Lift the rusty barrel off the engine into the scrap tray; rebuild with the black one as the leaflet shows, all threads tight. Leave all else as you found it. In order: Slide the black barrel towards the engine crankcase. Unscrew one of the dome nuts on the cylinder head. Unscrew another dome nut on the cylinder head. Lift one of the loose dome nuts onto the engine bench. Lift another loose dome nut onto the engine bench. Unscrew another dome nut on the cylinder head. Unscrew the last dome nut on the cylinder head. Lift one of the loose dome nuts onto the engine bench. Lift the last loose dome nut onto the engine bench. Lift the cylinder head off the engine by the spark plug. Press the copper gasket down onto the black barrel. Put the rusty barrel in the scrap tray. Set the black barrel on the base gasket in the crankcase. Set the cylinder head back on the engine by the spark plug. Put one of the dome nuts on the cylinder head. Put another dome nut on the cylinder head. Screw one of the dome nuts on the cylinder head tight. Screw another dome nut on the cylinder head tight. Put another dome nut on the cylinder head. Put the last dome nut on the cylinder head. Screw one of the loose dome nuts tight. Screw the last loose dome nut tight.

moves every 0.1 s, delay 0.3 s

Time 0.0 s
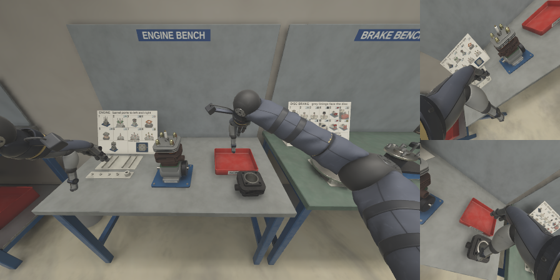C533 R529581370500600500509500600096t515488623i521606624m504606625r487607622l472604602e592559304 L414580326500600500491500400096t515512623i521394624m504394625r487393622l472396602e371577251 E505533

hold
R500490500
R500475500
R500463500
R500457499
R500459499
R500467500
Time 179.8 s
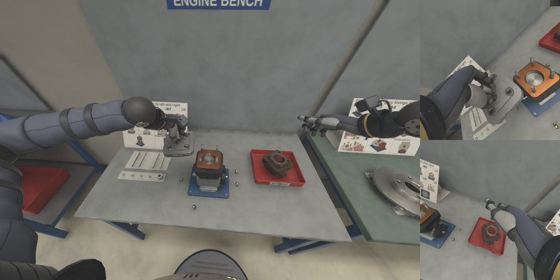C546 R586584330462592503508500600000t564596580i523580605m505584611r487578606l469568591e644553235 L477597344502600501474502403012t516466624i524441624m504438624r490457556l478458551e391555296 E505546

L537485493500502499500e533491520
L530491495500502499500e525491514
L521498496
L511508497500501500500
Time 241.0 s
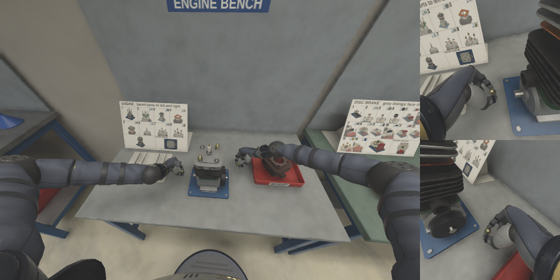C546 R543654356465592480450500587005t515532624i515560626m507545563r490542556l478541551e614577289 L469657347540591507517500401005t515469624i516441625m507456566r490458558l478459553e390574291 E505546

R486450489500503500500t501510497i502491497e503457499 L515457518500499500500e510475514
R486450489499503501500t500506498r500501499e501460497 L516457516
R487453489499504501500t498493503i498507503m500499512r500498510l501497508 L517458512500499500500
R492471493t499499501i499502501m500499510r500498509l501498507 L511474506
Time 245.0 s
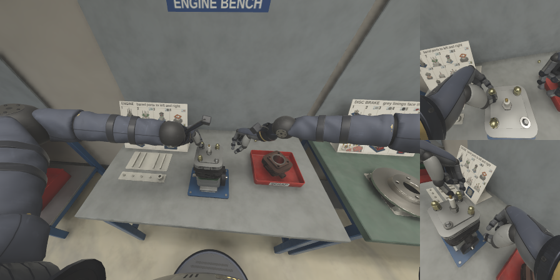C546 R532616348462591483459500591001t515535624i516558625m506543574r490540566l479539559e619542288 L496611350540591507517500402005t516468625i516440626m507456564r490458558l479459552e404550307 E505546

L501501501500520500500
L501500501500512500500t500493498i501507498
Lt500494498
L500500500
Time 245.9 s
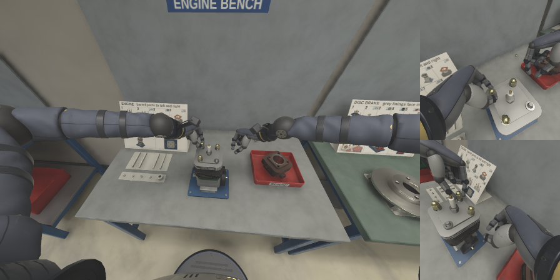C546 R532617348462591483459500591001t515535624i516558625m506543574r490540566l479539559e619542288 L496611351540592492480500402005t516468624i516440626m507456564r490458558l479459552e399548303 E505546

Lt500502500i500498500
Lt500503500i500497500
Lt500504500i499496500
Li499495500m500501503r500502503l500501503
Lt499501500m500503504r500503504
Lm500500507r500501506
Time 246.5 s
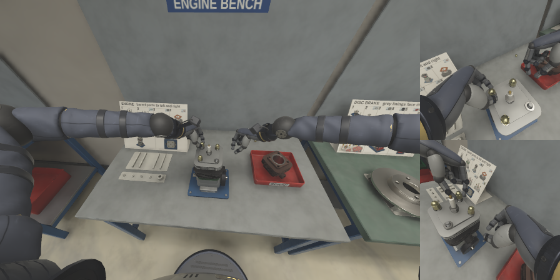C546 R532617348462591483459500591001t515535624i516558625m506543574r490540566l479539559e619542288 L496611351540592492480500402008t516471625i516438626m507456565r490458558l479459552e399547303 E505546

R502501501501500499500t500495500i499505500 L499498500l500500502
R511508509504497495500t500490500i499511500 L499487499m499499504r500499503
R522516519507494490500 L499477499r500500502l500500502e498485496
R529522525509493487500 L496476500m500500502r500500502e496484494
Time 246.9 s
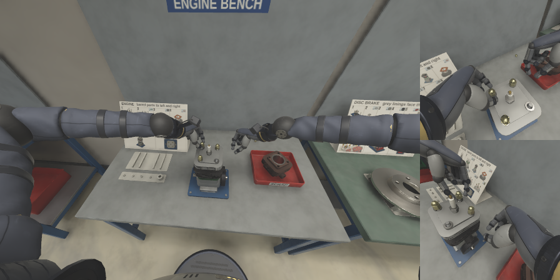C546 R532617348462591483459500591001t515535624i516558625m506543574r490540566l479539559e619542288 L496611351540592492480500402012t515473625i515433626m507458569r490461562l478460555e399547303 E505546

R532525527510492486500 L493481501l500500502
R533526528511492486500 L494489501
R533526529512492485500
R534526529512492485500e493510507 Ll501500501
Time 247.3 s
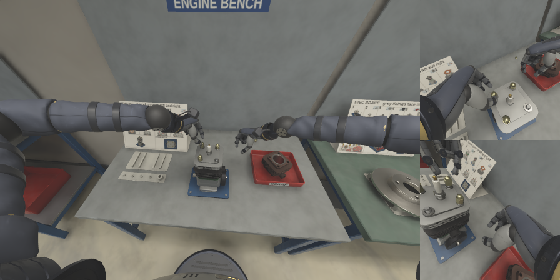C546 R541623356476597490452497588015t515526624i515568625m506543574r490540566l479539559e618544289 L495603350540592492481500402013t515473625i515433626m506457573r490460565l478460557e397542301 E505546

R534526528511492485500e491512509
R534526528511492485500
R533526529512492485500e494523504 Ll500501501
R533526528512492485500e493527505
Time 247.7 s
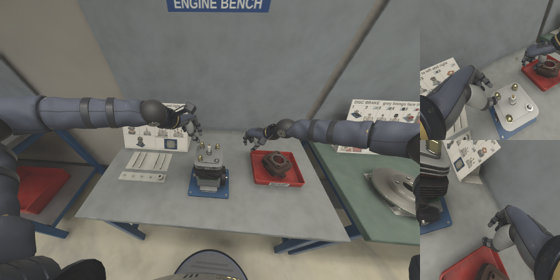C546 R557635369498600505440495580016t515525624i515569625m506543574r490540566l479539559e616550292 L494600351540592492481500402013t515473625i515433626m507457574r490460566l478460559e396541300 E505546

R533526527511492486500e491526505
R528522523509493488500e490522505
R521517518507495491500e491517503
R511508510505497495500e495509502
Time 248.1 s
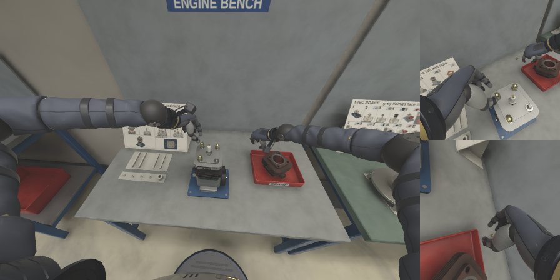C546 R572646382519596523430497571016t515525624i515569625m506543574r490540566l479539559e612560294 L494600351540592492481500402013t515473625i515433626m507457574r490460566l479461560e396541300 E505546

R504502503e499503500
hold
hold
hold
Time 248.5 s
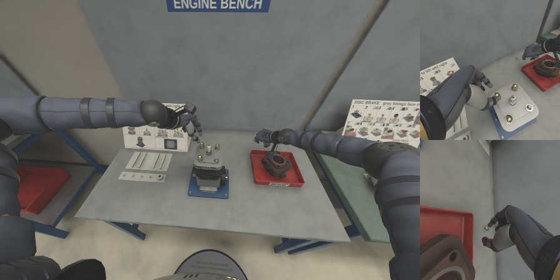C546 R582654390529589534424500565016t515525624i515569625m506543574r490540566l479539559e609567296 L494601351540592492481500402013t515473625i515433626m507457574r490460566l478461560e396541300 E505546

L500500499 B501500500
L499500497 B503500500
L499500495 B505500500
L500500493 B506500500
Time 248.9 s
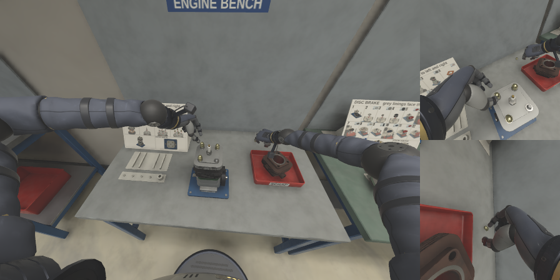C546 R582654390529589535424500565016t515525624i515569625m506543574r490540566l479539559e609568296 L494601351540592492481500402013t515473625i515433626m507457574r490460566l478461560e396541300 E505546

L500500492 B508500500
L499500490 B510500500
L499500489 B511500500
L499500488 B512500500
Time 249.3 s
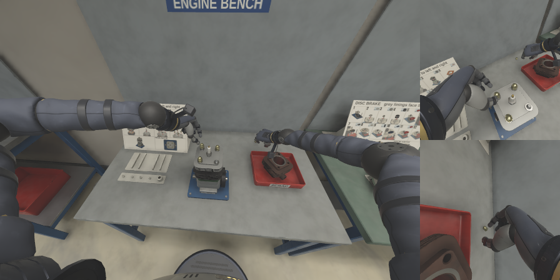C546 R582654390529589535424500565016t515525624i515569625m506543574r490540566l479539559e609568295 L494600348540591492481500402013t515473625i515433626m507457574r490460566l478461560e395541299 E505546

L499500486 B514500500
L499500485 B515500500
L499500486 B515500499
L498500485e495498495 B516500499
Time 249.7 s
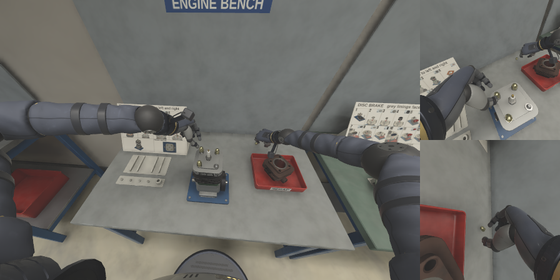C546 R582654390529589535424500565016t515525624i515569625m506543574r490540566l479539559e609568295 L493600343540592492481500402013t515473625i515433626m507457574r490460566l478461560e394542297 E505546

L498500483 B516500500
L499500484 B516500500
L499500485 B515500500
L499500486 B515500500
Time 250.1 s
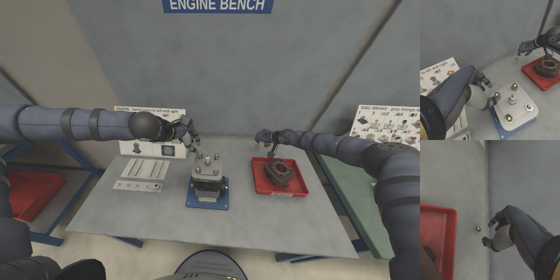C546 R582654390529589535424500565016t515525624i515569625m506543574r490540566l479539559e609568296 L492601335540592492481500402013t515473625i515433626m507457574r490460566l478461560e391542295 E505546

L499500485 B514500500
L499500486 B513500500
L499500488 B512500500
L499500489 B511500500
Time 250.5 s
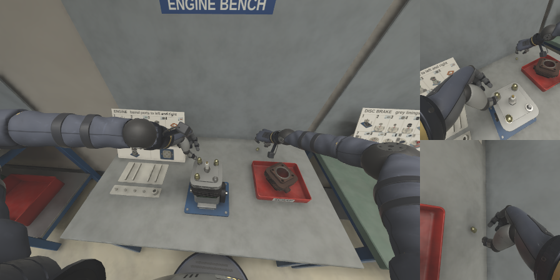C546 R582654390529589535424500565016t515525624i515569625m506543574r490540566l479539559e609568295 L492601329540591492481500402013t515473625i515433626m507457574r490460566l478461560e390543293 E505546

L499500491 B509500500
L499500492 B507500500
L500499494 B506500500
L500499496 B504500500
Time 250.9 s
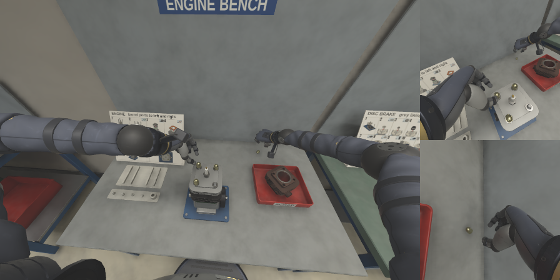C546 R582654390529589535424500565016t515525624i515569625m506543574r490540566l479539559e609568295 L491601324540591492481500402013t515473625i515433626m507457574r490460566l478461560e388544292 E505546

L500500498
hold
hold
hold
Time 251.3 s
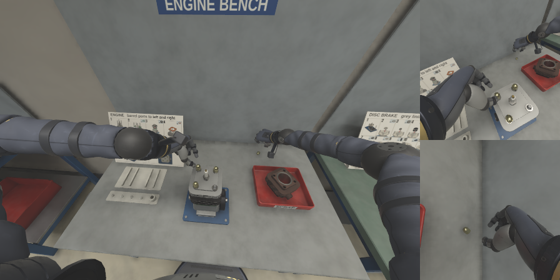C546 R582654390529589535424500565016t515525624i515569625m506543574r490540566l479539559e609568296 L491601322540591492480500402013t515473625i515433626m507457574r490460566l478461560e388544292 E505546

hold
R500502500
R500509500
R499518500
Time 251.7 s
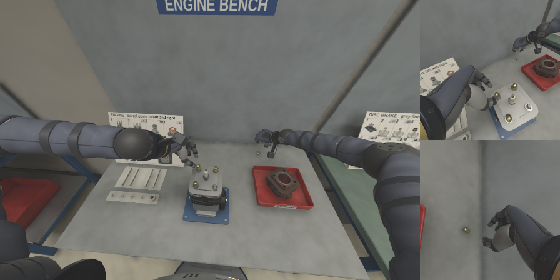C546 R582654390529589535424500565016t515525624i515569625m506543574r490540566l479539559e609568296 L491601322540591492480500402013t515473625i515433626m507457574r490460566l478461560e388544292 E505546

R499522501
R499523501
R500520501
R500515501
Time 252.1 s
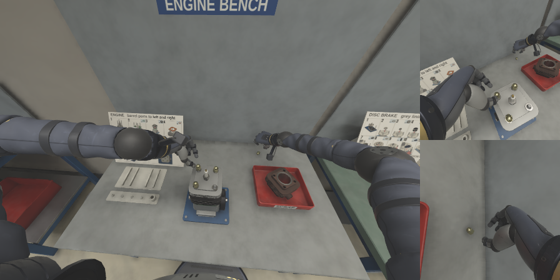C546 R582659390529589535424500565016t515525624i515569625m506543574r490540566l479539559e608571296 L491601322540591492480500402013t515473625i515433626m507457574r490460566l478461560e388544292 E505546

R500508500
hold
hold
R501508501
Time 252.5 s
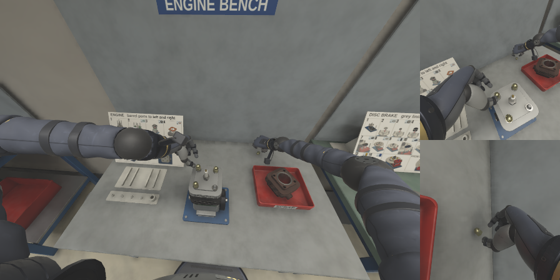C546 R582667391529589534424500565016t515525624i515569625m506543574r490540566l479539559e604580295 L491601322540591492480500402013t515473625i515433626m507457574r490460566l478461560e388544292 E505546

R502515502500499500500
R501515501
R501511500500499500500
R500508500
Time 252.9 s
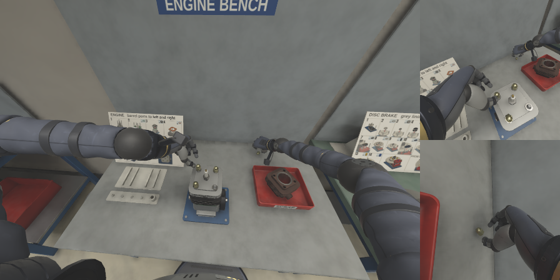C546 R582670391529589535424500565016t515525624i515569625m506543574r490540566l479539559e603582295 L491601322540591492480500402013t515473625i515433626m507457574r490460566l478461560e388544292 E505546

R500507500
R500504500
hold
hold
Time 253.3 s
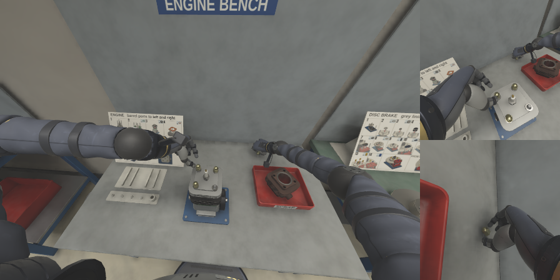C546 R582674391529589535423500564016t515525624i515569625m506543574r490540566l479539559e600589294 L491601322540591492480500402013t515473625i515433626m507457574r490460566l478461560e388544292 E505546

Rt500508500i500492500
Rt500502500i500499500
Rt501507499i501494499m500500498r500500498l500500499
Rt501507498i501492498m501500497r500500497l501500497
hold
